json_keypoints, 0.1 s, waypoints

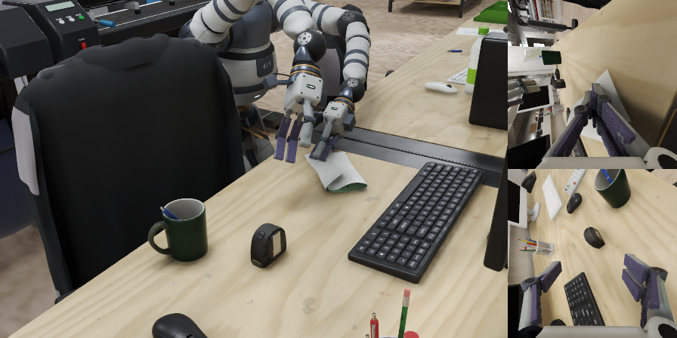R 510 -530 159, 24 -67 -70, -67 40 -62, 98. L 421 -265 18, 5 -89 -45, -3 45 -89, 0. Camera 982 -1301 594, -53 71 -46, 81 58 -4
{"right": {"points": [481.0, -450.0, 243.6, 549.8, -554.5, 196.0, 470.0, -506.5, 122.8]}, "left": {"points": [414.1, -158.2, 71.6, 420.2, -260.9, 9.0, 420.8, -269.8, 26.9]}}

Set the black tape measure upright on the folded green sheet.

{"right": {"points": [479.4, -462.8, 236.6, 559.4, -561.8, 195.8, 463.4, -542.3, 130.4]}, "left": {"points": [412.7, -158.7, 67.7, 418.1, -261.0, 4.4, 419.0, -270.0, 22.2]}}
